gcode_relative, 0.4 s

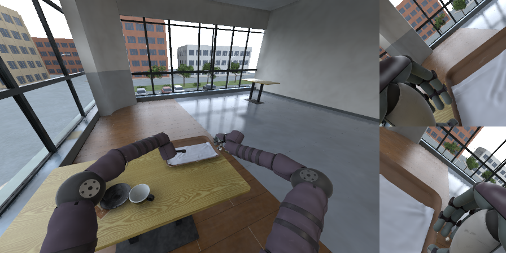R 727 -492 99, 31 -2 -95, 95 -7 31, 20, tips 15 24 140, 21 59 140, 4 59 140, -13 60 136, -28 63 121. L 753 -131 98, 35 -3 -94, -93 8 -35, 22, tips 15 -23 140, 21 -60 140, 4 -60 140, -13 -60 135, -27 -62 121. Camera 59 -33 677, 83 -30 -47, -34 -94 0

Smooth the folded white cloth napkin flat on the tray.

T1 G91 G1 X-0.6 Y0.2 Z10.6 A0.0 B0.0 C0.0 S20.0
T2 G91 G1 X-0.5 Y-0.3 Z9.5 A0.0 B0.0 C0.0 S20.8
T2 M100 (thumb) 0.1 -1.0 0.1
